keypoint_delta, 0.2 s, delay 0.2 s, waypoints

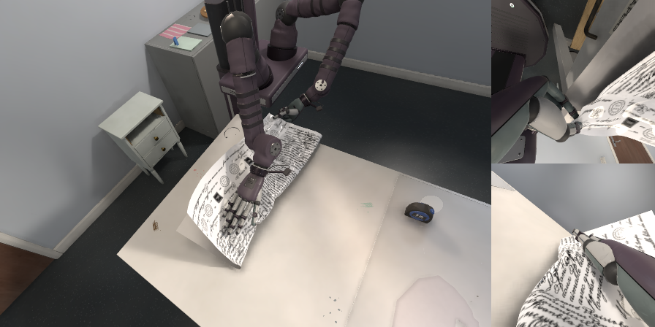R -85 809 352, -16 95 -27, -48 -31 -82, 32, tips 61 118 83, 27 159 110, 4 171 116, -18 161 111, -41 137 96. L 32 817 815, -92 -12 -38, 18 -98 -12, 0, tips 12 -34 140, 16 -42 141, 7 -38 65, -9 -36 58, -23 -35 52. Camera 1754, -11 81 57, 99 13 0

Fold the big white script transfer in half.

R527501533499499495503501502t500500500i501500499m500500500r500500500l500500501 L500500500500500500500500500t504488496i501509495m500500500r500500500l500500501
